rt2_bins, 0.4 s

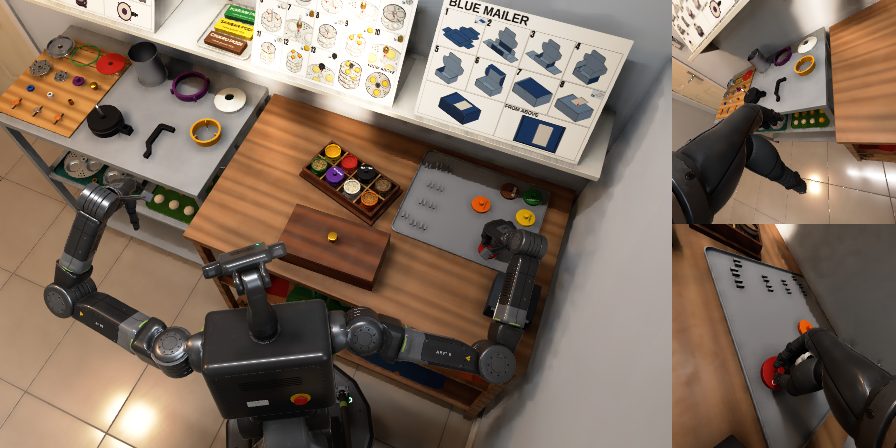R 342 -632 32, 0 0 -100, 99 17 0, 5, tips 15 35 124, 24 54 126, 6 57 125, -10 40 65, -21 39 59. L 479 327 229, 0 0 -100, -100 0 0, 96, tips 15 12 123, 21 -106 124, 4 -106 125, -13 -107 122, -28 -104 102. Base. Camera -338 -150 1471, 49 -3 -87, -11 -99 -3

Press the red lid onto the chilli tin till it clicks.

0 128 128 128 128 128 128 255 128 130 128 128 127 127 128 126 128 128 128 126 129 129 126 128 128 128 128 128 128 0 128 128 128 128 128 128 128 128 128 128 128 128 128 128 128 128 128 128
